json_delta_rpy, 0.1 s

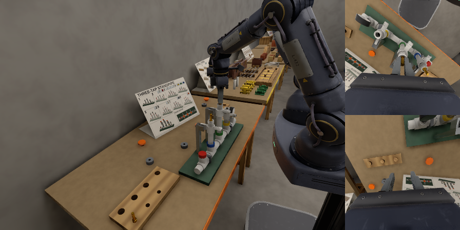R 522 -361 241, -1 0 -100, 23 97 0, 44. L 423 -35 281, -1 -1 -100, -34 94 0, 9. Base. Camera 281 785 628, 39 -80 -45, -91 -40 -9

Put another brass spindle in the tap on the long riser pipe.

{"left": {"grip": 0.24}}
